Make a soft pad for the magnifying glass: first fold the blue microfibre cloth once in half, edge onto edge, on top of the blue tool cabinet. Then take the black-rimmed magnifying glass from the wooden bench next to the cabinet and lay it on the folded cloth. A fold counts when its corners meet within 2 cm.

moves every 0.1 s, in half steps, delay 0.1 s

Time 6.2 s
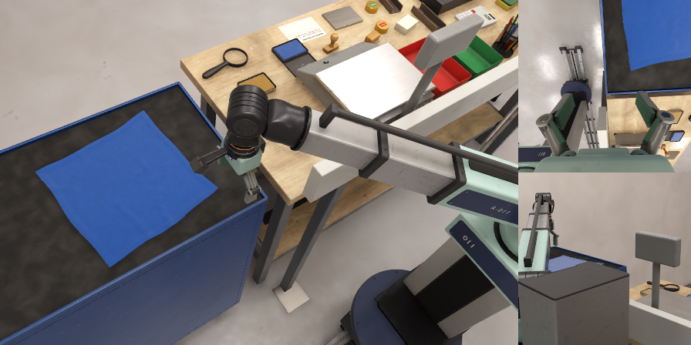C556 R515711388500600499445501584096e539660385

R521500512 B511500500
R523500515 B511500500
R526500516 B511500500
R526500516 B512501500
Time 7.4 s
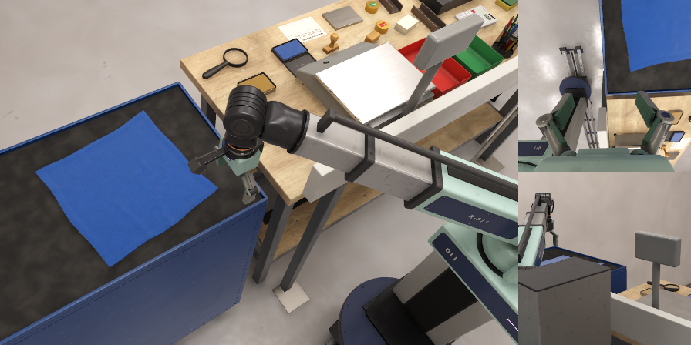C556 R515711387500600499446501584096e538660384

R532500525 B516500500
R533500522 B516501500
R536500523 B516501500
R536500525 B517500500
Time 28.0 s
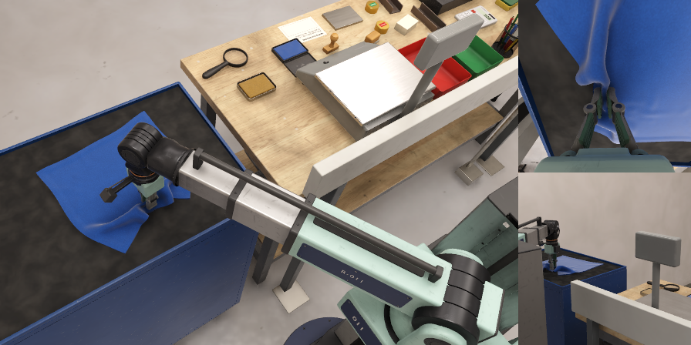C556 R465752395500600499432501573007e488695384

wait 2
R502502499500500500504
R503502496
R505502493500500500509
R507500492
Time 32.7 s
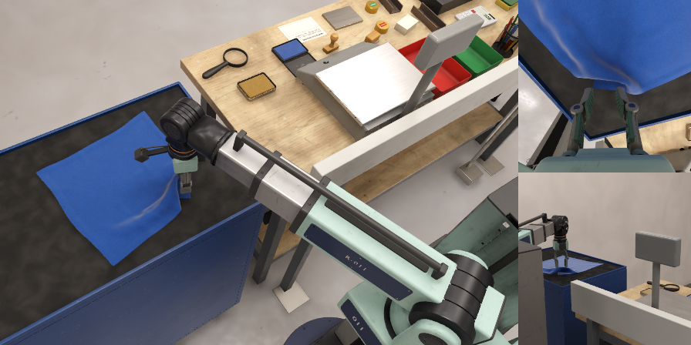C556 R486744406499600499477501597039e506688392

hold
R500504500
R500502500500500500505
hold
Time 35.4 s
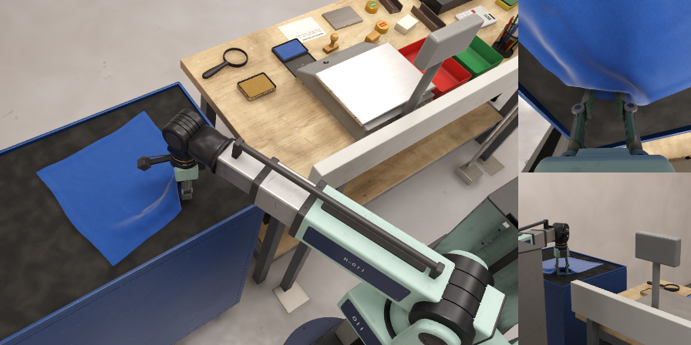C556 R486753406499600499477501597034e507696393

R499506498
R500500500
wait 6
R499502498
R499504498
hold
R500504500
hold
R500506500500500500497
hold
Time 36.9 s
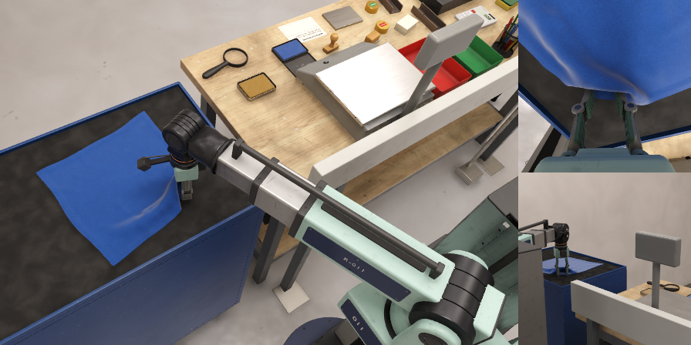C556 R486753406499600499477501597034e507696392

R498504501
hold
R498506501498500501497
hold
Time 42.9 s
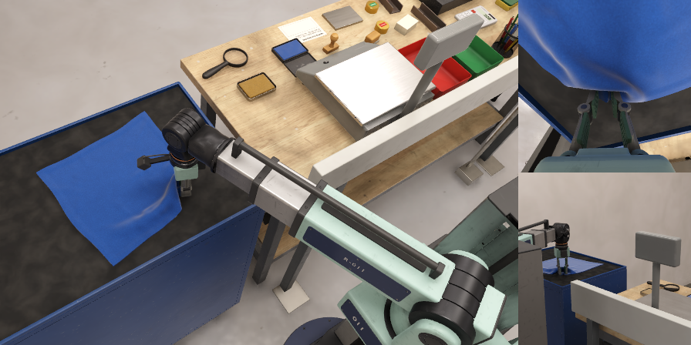C556 R486753407499600499477501597021e507696393

hold
R499506503500500500497
hold
hold
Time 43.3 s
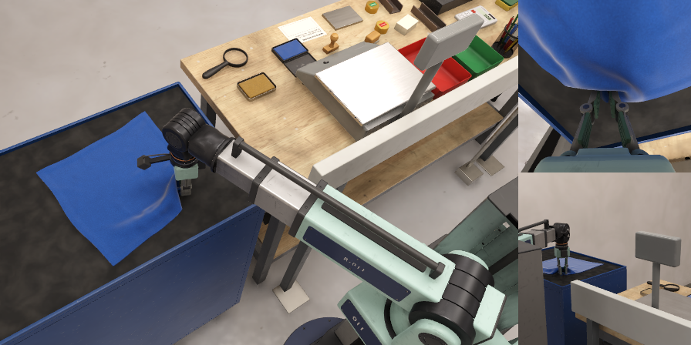C556 R486753407499600499477501597015e507696393

hold
hold
R500504500
hold
R500506500
hold
hold
hold
R500504500
hold
hold
R500506500
hold
hold
hold
hold
R500504500
hold
hold
R500506500
hold
hold
hold
hold
R500504500
hold
hold
R500506500
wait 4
R500504500
hold
hold
R500506500
hold
hold
R500504500499500498497
R498506501499500498509
R499506503
hold
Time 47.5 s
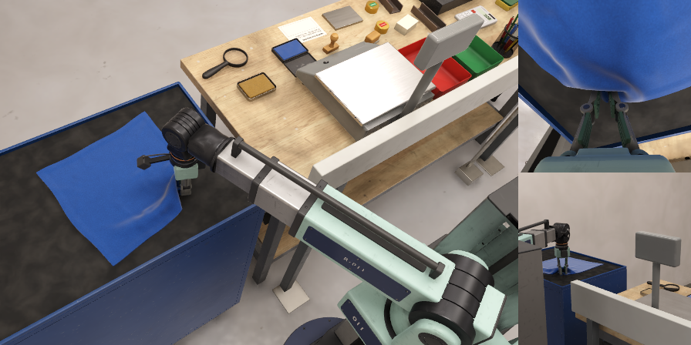C556 R486753407499600499477501597012e506696393

R500504500500500500497
R500504500
R499506503
hold
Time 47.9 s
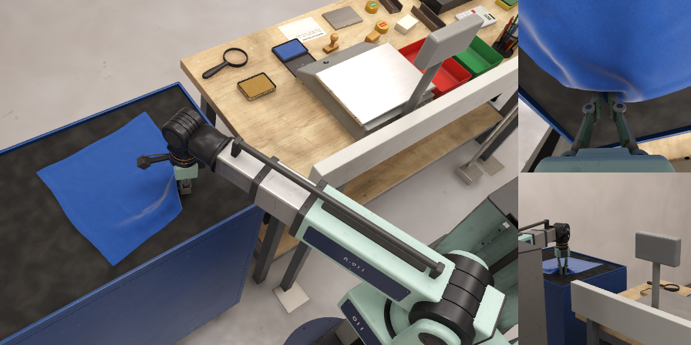C556 R486753407499600499477501597010e506696394

R499504503500500500497
hold
hold
R499506503
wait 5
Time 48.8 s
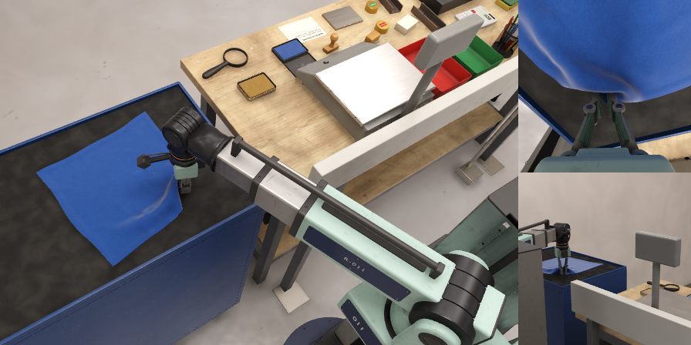C556 R486753408499600499477501597007e506696394

hold
hold
R499504503
hold
hold
R498506501
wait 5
R500504500
hold
hold
R498506501
hold
hold
hold
hold
R500504500
hold
R500506500
hold
hold
hold
R498504501
hold
hold
R500506500
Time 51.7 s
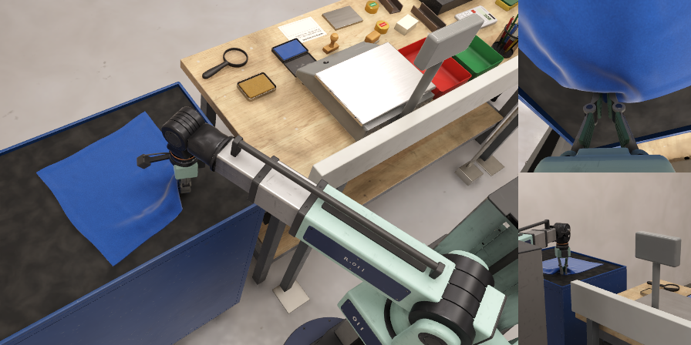C556 R486753408499600499477501597007e506696394

hold
hold
hold
hold
hold
R498504501
hold
hold
R500506500
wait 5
R498504501
hold
hold
R500506500
hold
hold
hold
hold
R500498504
R501494506
R500488509497498499500
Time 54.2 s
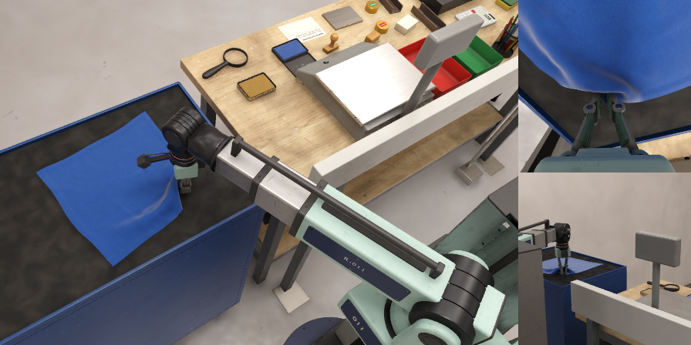C556 R486753408499600499477501597007e506696394

R501482511497496499500
R501476511497496499500
R502472513497496499500
R503470516497496499500
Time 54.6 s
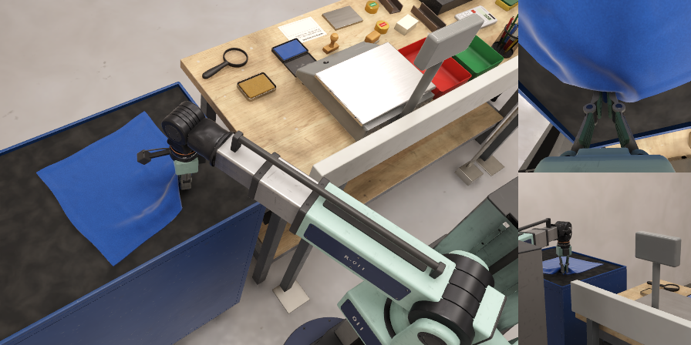C556 R486750410500600497476502597007e506694396

R505468520497494499500
R504468522497494499500
R503468525495494498500
R500466527495494498500
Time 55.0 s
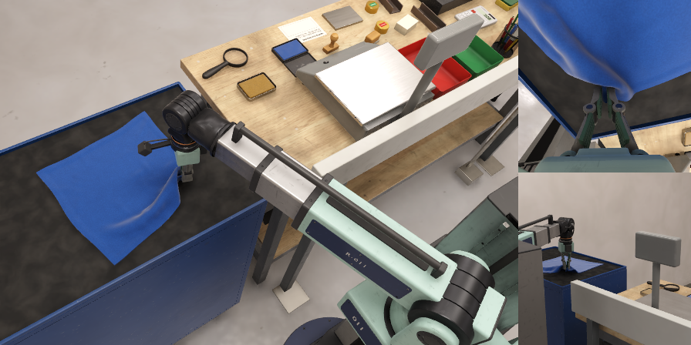C556 R487745412500600496473504596007e506689399

R499464530495492498500
R496462533495492498500
R495462536493492499500
R492466539492492497500
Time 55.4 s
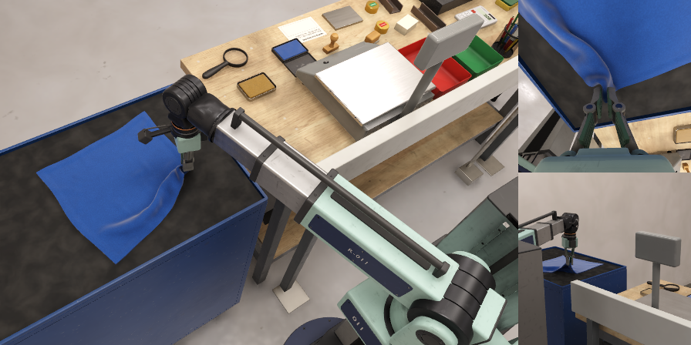C556 R487739417501600493469507595007e505684405

R490468543492490497500
R488468544494490496500
R485470547494490496500
R481474547492490497500
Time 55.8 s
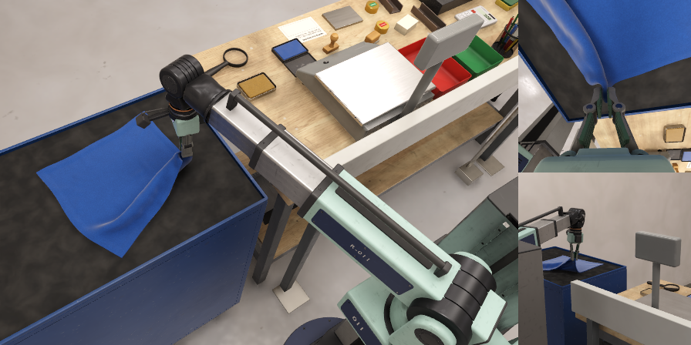C556 R485734424503599489465511593007e502680413

R476480547492490497500
R474484546492490497500
R474486546492490497500
R472490547491490495500
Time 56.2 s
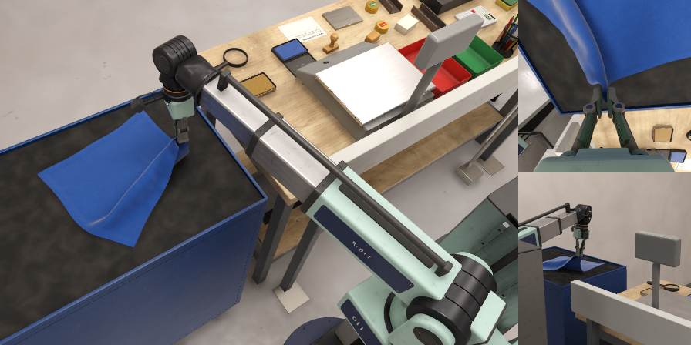C556 R481730432506599484459517590007e495676425

R471494545493490495500
R470502543494490496500
R470508539494490496500
R469512537494492496500
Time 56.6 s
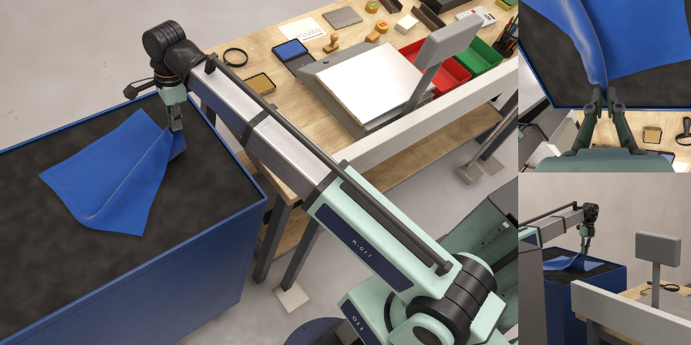C556 R477729438509598481455521587007e490676432

R470516535494492496500
R472518534494492496500
R476520529494492496500
R478520528495494498500
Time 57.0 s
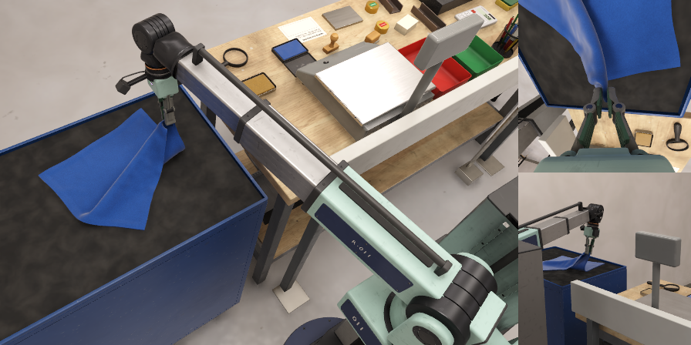C556 R472731444512597478452525584007e483678439

R481520525495494498500
R482520522496496497500
R485518519496496497500
R485516516
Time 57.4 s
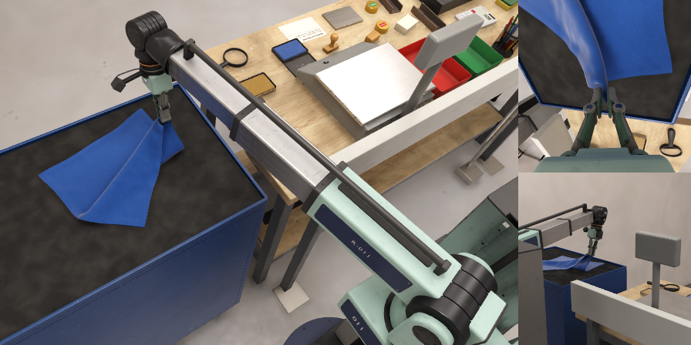C556 R469734448514596475449528581007e479681445

R488512512497496499500
R493508508
hold
hold
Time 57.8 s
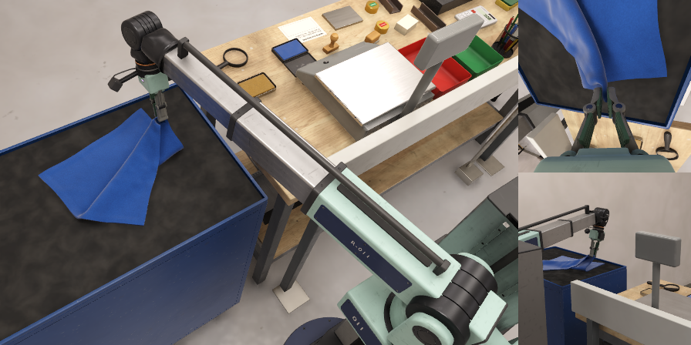C556 R467737451515595474448530580007e476684448

hold
hold
R497500504499500498500
R495502509
R493504512498498496500
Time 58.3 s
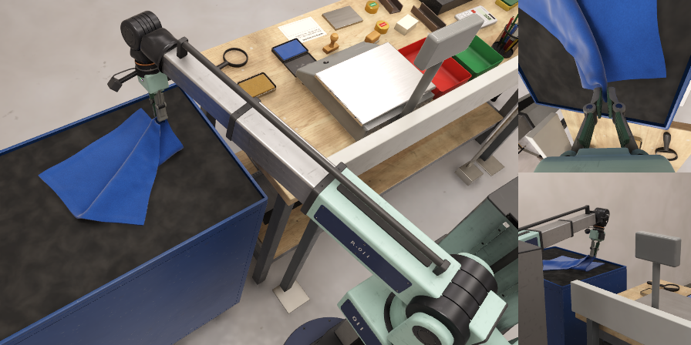C556 R467737451516595474448530580007e476684448

R490506516
R487508520496498497500
R485512523496498497500
R484514526496496497500
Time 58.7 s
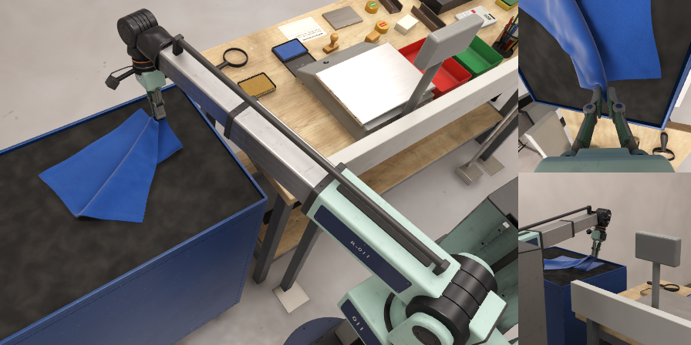C556 R465738454518595473448533579007e472685452

R481514525496496497500
R480516523496496497500
R478516524
R479518521496496497500
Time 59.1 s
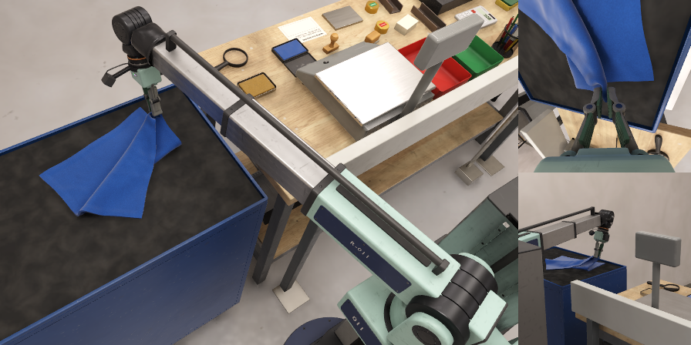C556 R462740458519594471447535577007e469687456

R478518519
R481520516496496497500
R482520513497496499500
R484518512497496499500
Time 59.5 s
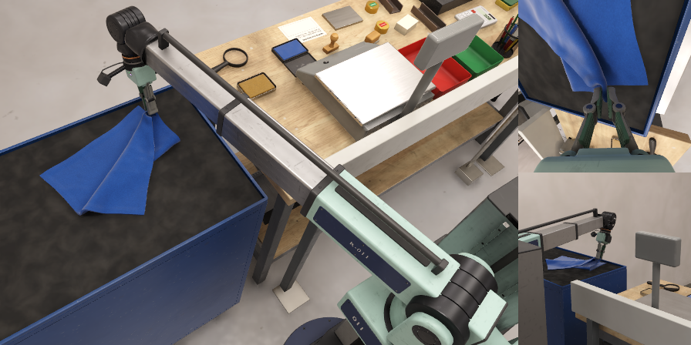C556 R458744461521593470446537575007e464691460

R487516511
R488516508497498499500
R490514507
hold
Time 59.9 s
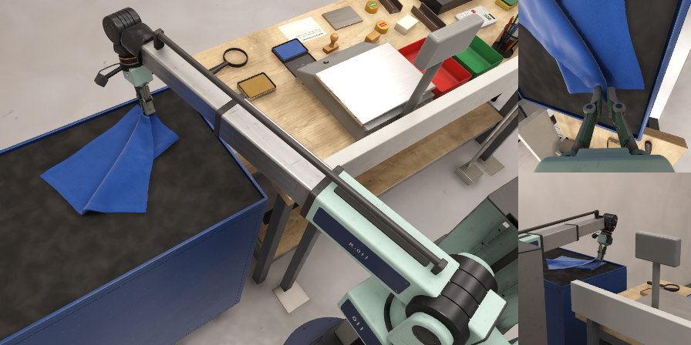C556 R456746462522593469445538574007e462693462

R496504502
hold
hold
R499500503500498500500
R495500504500496500500
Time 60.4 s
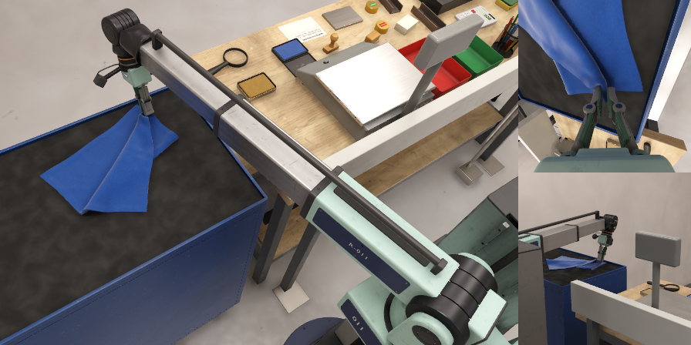C556 R456747463522592469445538574007e461694463

R493500508
R491502509500494500500
R490502512500494500500
R488504512500492500500
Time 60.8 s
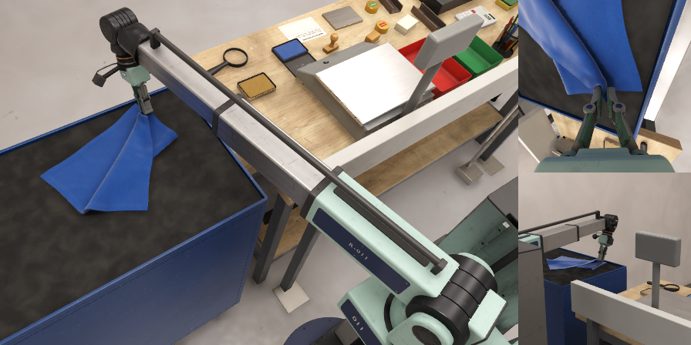C556 R455747464523592469443538572007e460694463

R488506512500492500500
R489508510500492500500
R490508507500492500500
R492508506500492500500
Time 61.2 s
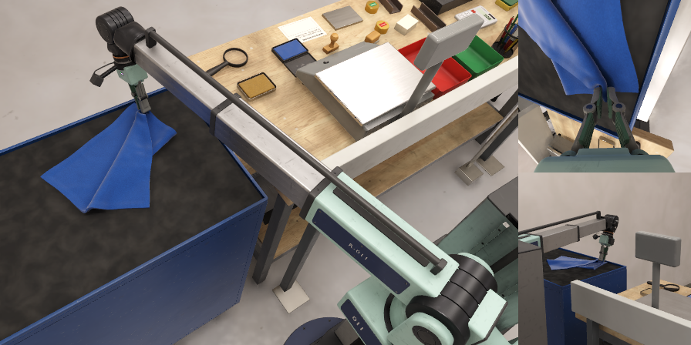C556 R453748466525592470440538570007e457695465

R494508505
R494508505500496500500
hold
R496504502500498500500
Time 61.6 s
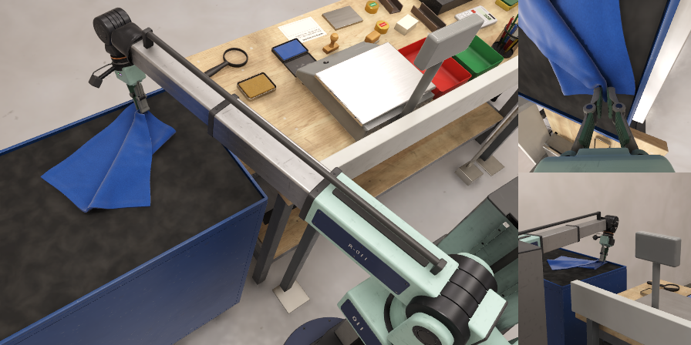C556 R452749467526592471437539568008e455696465

hold
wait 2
R500498500500500500511
R500498500500500500530
R498496501
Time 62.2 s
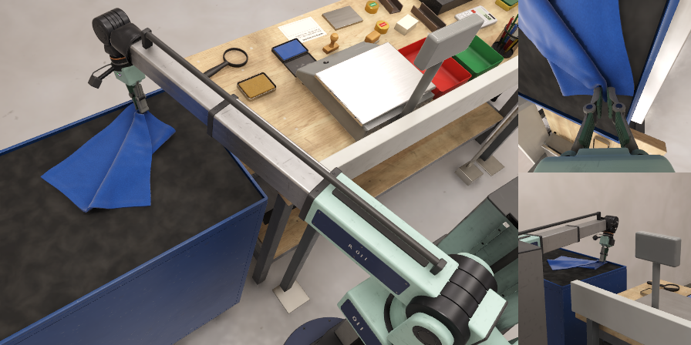C556 R451750467526592471437539567008e455697465

R496494502500500500534
R496492502
R497492504
R499494503
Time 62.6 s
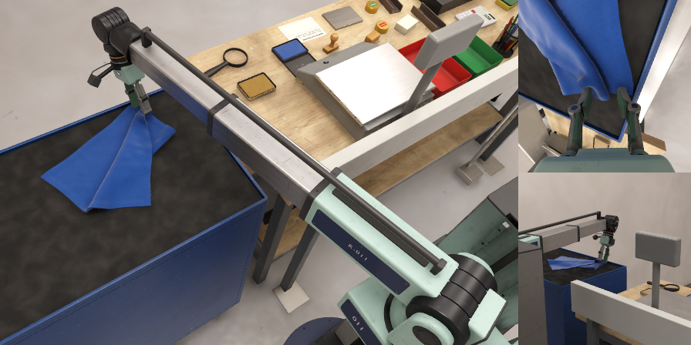C556 R451749467526592471437539567043e455696466

hold
R500498500
hold
hold
R498492501501496502500
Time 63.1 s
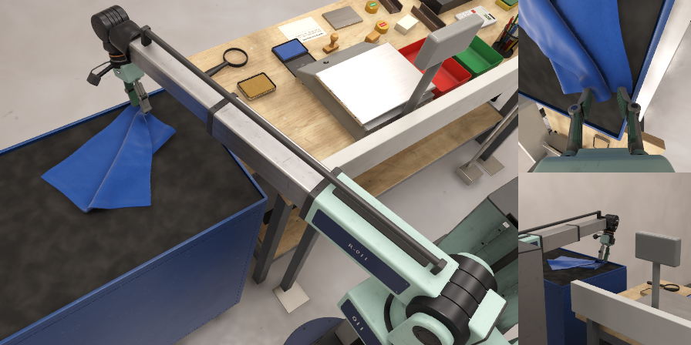C556 R451748467526592471437539567043e454695466

R495482503501494502500
R493470503502492504500
R495462503502490504500
R496456497503486505500
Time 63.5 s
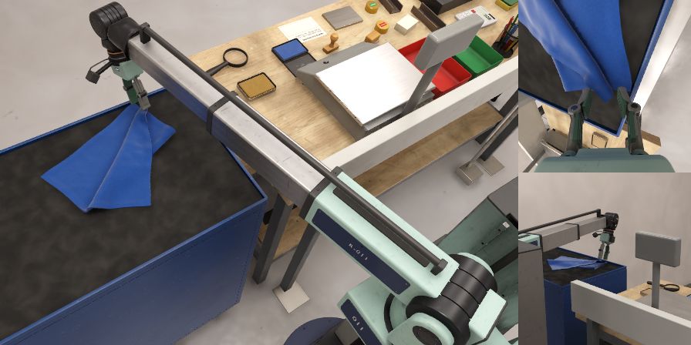C556 R450745468525593473434537566043e454693466

R501454488503486507500
R504454476503484507500
R508458465503482507500
R510466453503480507500
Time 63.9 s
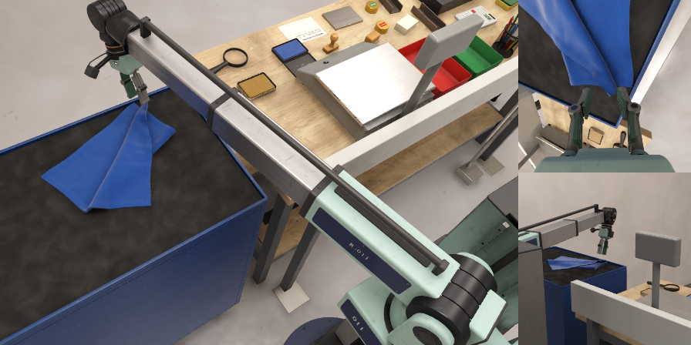C556 R450737466524594476428534561042e455686463

R513472445504480509500
R514478438503480510500
R512482432503478512500
R512486428503478512500
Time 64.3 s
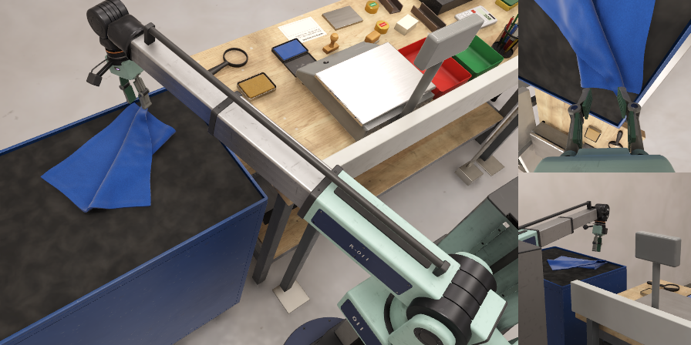C556 R452733457522596481420529553042e458680452

R512488423505476511500
R514488420505476511500
R514492420505476511492
R513494418505476511500
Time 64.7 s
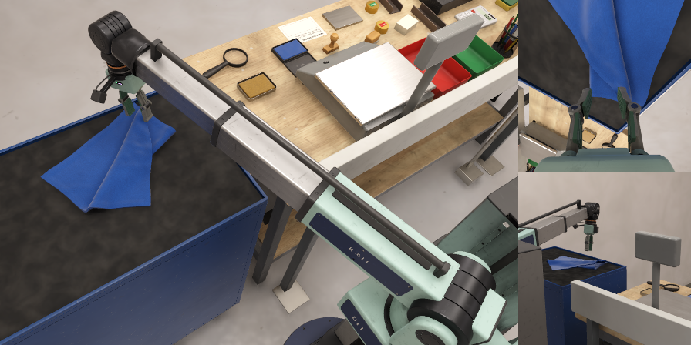C556 R454731444518597486412522542042e463678438

R513498418505476511500
R510500415503476512500
R507504414503476512500
R507508414503476510500
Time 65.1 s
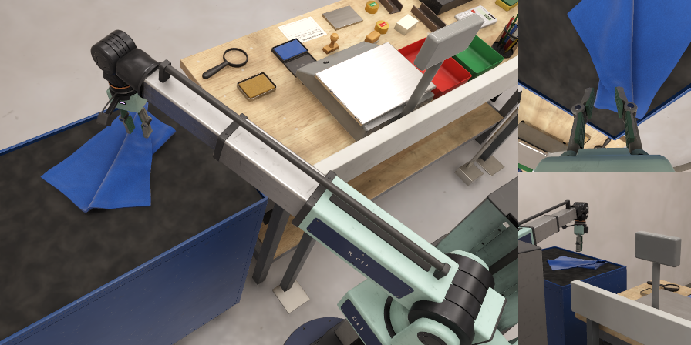C556 R456731431513599491406515530034e468677423

R508512416504476509500
R508514420505476511500
R505516424505476511500
R506516430503478512500
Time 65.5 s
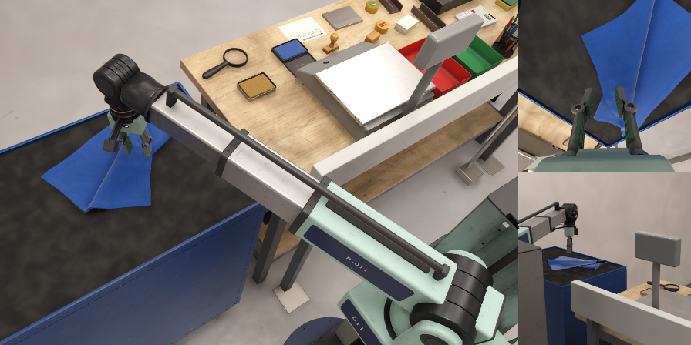C556 R457732418509600495402509517034e473678408

R507518432503478510500
R506520435503480510500
R505520437503482507500
R503524443503486505500
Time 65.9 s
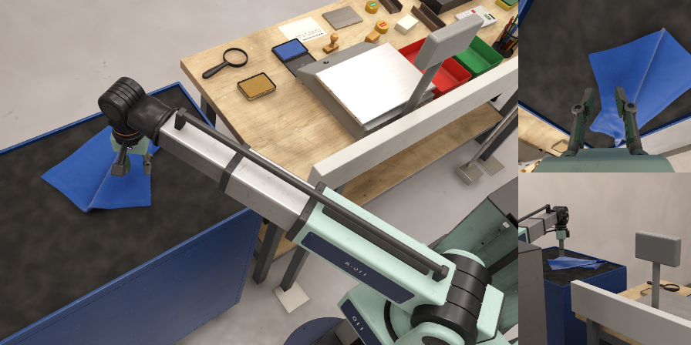C556 R458735407503600498400503506034e478680396

R502528450502490504500
R502532459
R501532466
R502532477
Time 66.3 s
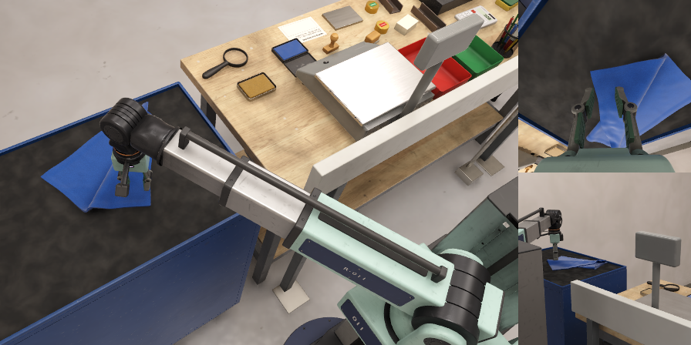C556 R458740399502600499400502500034e480684388

R502530486
R501522493
hold
hold
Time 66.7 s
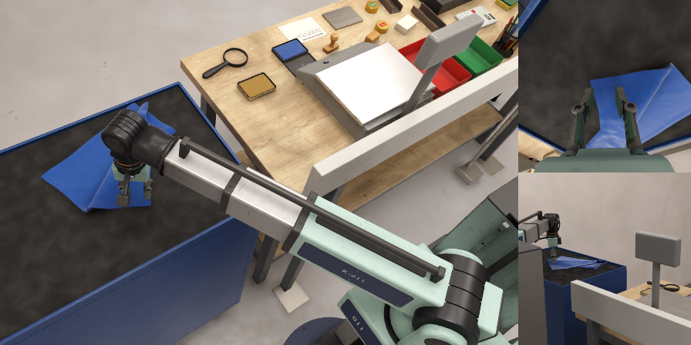C556 R458744396501600499400501500034e481688385

hold
hold
R503502501500506500496
R503504501500512500500
R504506503501520502500
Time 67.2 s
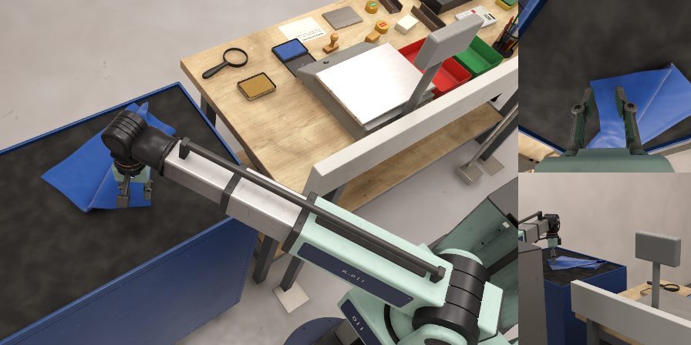C556 R459745396501600499400501501035e481689385

R504508505501528502507
R507508505500534500500
R508510507498538501500
R508510507498540501500
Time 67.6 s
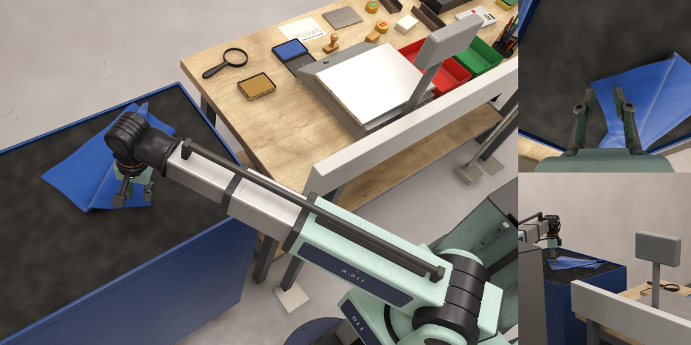C556 R460746397501600499402501519031e482690386

R508512507500542500500
R507514505500542500500
R506514504500540500500
R504514505500538500500
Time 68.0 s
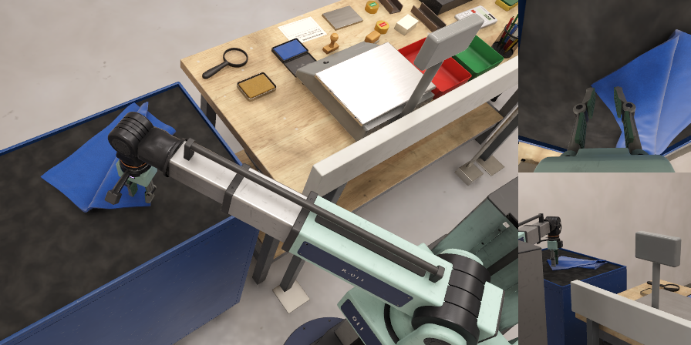C556 R461748398500600499409501542031e483692387

R504512503500534500500
R501510502500530500500
R500508500500524500500
R500504500500516500500
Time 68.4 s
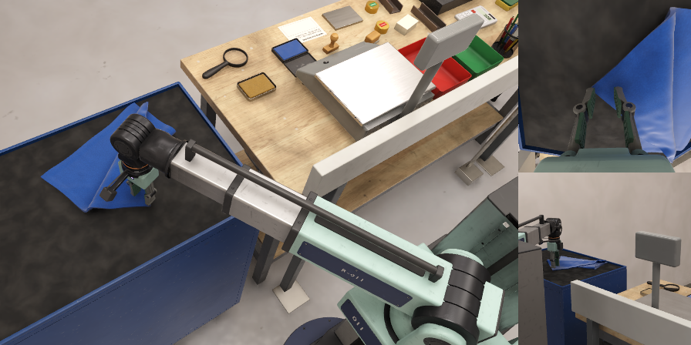C556 R461750398500600498417501556031e484693387

hold
hold
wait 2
R500504500
R498508501
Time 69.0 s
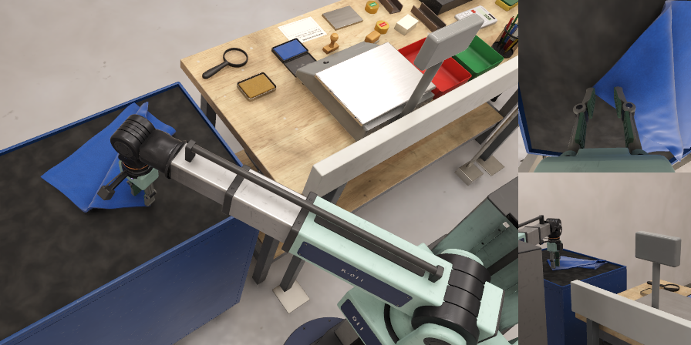C556 R461750398500600498420501560031e484694387

R498512501
R497510499
R499508498
hold
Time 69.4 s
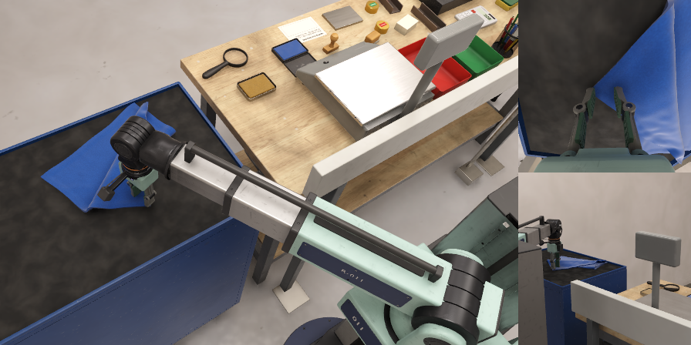C556 R461752398500600498420501560031e483695387

R500504500
R500504500
R497506499
R497506499
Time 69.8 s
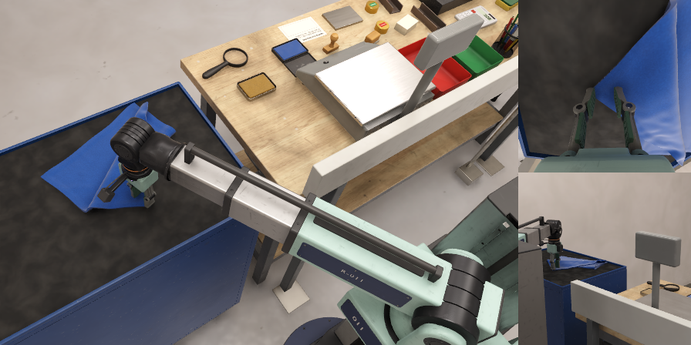C556 R461753398500600498420501560031e483696387

R497506499
R499506498
R500500500
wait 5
R499502498
